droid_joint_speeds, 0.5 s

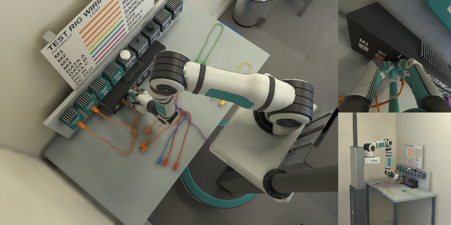R joints -27 74 111 26 -64 111, 593 161 906, 86 0 -51, -16 -95 -27, 2, tips 0 -8 142, 8 0 141, 3 10 143, -7 4 142, -11 -8 143. Torso joints 918. Base. Camera 192 420 2126, 16 -24 -96, -79 -61 2

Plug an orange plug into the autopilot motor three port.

[-0.05, 0.00, 0.08, 0.03, -0.07, 0.04, 0.73, 0.000, -0.040, 0.012, 0.050, -0.018, 0.019, 0.031, 0.040, 0.018, -0.029, 0.045, 0.019, -0.045, -0.015, 0.019, 0.000, 0.000, 0.000, 0.000]
